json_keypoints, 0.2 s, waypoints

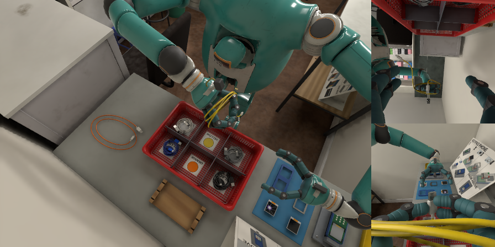R 425 144 1141, 0 87 -50, 100 1 1, 7, tips 0 -14 129, 12 9 129, -12 12 132. L 440 325 1017, 1 -100 -8, 100 1 0, 110, tips 0 64 145, 12 -63 146, -12 -63 147. Base. Camera 707 174 1620, -37 -26 -89, -56 83 -1
{"right": {"points": [425.6, 39.6, 1200.6, 411.7, 143.6, 1140.8, 439.2, 143.8, 1141.0], "thumb": [0.0, -14.3, 128.9], "index": [11.5, 8.5, 129.1], "middle": [-11.5, 12.0, 131.6]}, "left": {"points": [438.8, 444.2, 1026.8, 504.4, 325.0, 1016.8, 374.8, 324.2, 1016.6], "thumb": [0.0, 64.1, 145.3], "index": [11.5, -62.7, 146.4], "middle": [-11.5, -62.6, 146.8]}, "base": [0.0, 0.0, 0.000]}

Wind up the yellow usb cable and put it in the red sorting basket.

{"right": {"points": [425.6, 39.5, 1200.8, 415.4, 143.6, 1141.0, 435.4, 143.7, 1141.2], "thumb": [0.0, -11.3, 127.0], "index": [11.5, 8.3, 128.8], "middle": [-11.5, 7.6, 128.9]}, "left": {"points": [438.7, 444.2, 1027.1, 504.5, 325.0, 1017.3, 374.5, 324.2, 1017.0], "thumb": [0.0, 63.9, 145.4], "index": [11.5, -62.5, 146.4], "middle": [-11.5, -62.8, 146.6]}, "base": [-0.1, -0.1, 0.000]}
